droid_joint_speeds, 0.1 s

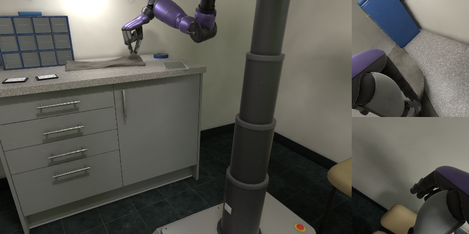R joints 70 5 -66 109 34 -114 77, 659 78 1328, 0 0 -100, 100 0 0, 168, tips 26 -18 216, 37 182 218, 7 183 219, -22 184 213, -49 181 180. L joints 11 19 97 95 -49 -93 57, -119 1044 991, -3 0 -100, 98 -21 -3, 0, tips 26 -64 218, 29 -91 220, 11 -79 109, -18 -75 98, -39 -73 89. Torso joints 759. Camera -663 -636 1231, 43 82 -39, 89 -46 0

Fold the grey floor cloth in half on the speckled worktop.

[0.00, 0.01, 0.00, 0.01, 0.00, 0.00, 0.00, 0.00, 0.000, 0.000, 0.000, 0.000, 0.000, 0.000, 0.000, 0.000, 0.000, 0.000, 0.000, 0.000, 0.000, 0.000, 0.000, -0.01, -0.09, 0.05, -0.03, 0.03, 0.11, 0.07, 1.00, 0.000, 0.000, 0.000, 0.000, 0.000, 0.000, 0.000, 0.000, 0.000, 0.000, 0.000, 0.000, 0.000, 0.000, 0.000, 0.000]
